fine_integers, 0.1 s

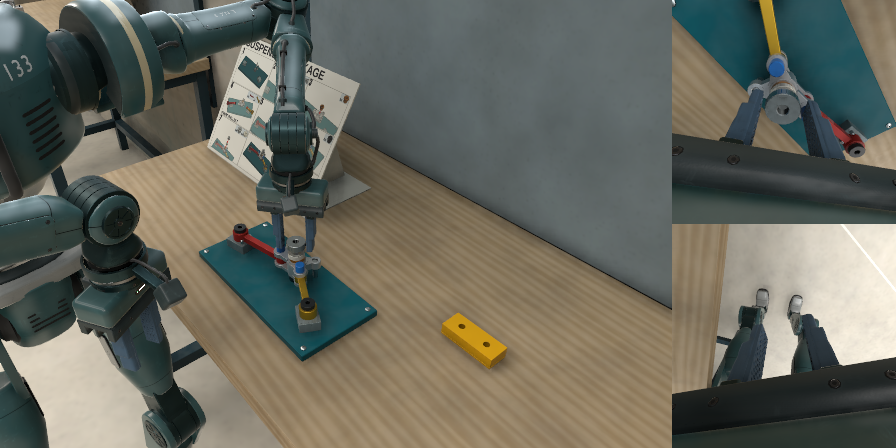R 352 26 153, 0 0 -100, 41 -91 0, 38. L 278 354 96, -1 0 -100, -84 -54 1, 43. Base. Camera 859 -147 687, -56 58 -59, 72 69 -1
35227,2600,15313,-30694,-6637,53,3773,27808,35436,9577,27507,-15115,-85,4277,0,0,0

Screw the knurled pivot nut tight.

35225,2602,15313,-30699,-6652,54,3773,27800,35424,9580,27589,-15135,-50,277,-2,-7,-2
